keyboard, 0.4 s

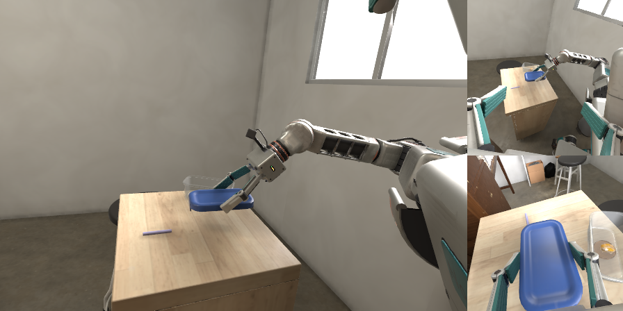R -1 282 640, -71 68 -16, -25 -3 97, 97. L 7 -66 190, 10 50 86, 99 2 -13, 144. Camera 355, 2 25 97, 100 -10 0

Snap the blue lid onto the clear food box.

R> a27 r27 w72 i3 e11 l2 x11
